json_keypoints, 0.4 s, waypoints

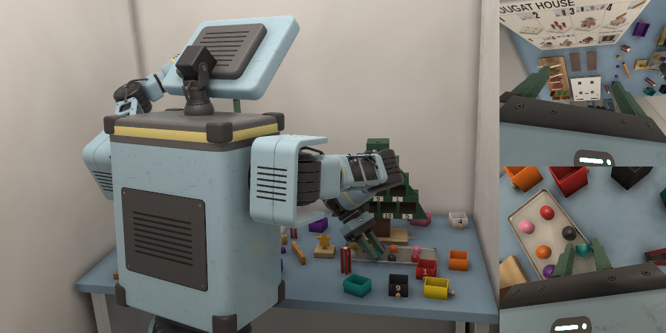R 467 -242 27, -12 -66 -75, -98 18 0, 32. L 480 296 414, 0 0 -100, 0 -100 0, 110. Base. Camera -937 -793 765, 78 55 -28, 55 -83 -8
{"right": {"points": [481.2, -162.9, 116.7, 492.7, -246.3, 27.3, 441.6, -237.0, 27.1]}, "left": {"points": [479.8, 296.5, 533.9, 479.9, 231.4, 413.9, 479.7, 361.4, 413.9]}, "base": [0.0, 0.0, 0.000]}

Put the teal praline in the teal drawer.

{"right": {"points": [483.1, -162.9, 116.5, 490.1, -246.3, 27.5, 444.9, -237.6, 27.7]}, "left": {"points": [479.8, 296.6, 533.6, 480.0, 231.5, 413.7, 479.8, 361.5, 413.6]}, "base": [-0.3, -0.3, 0.000]}
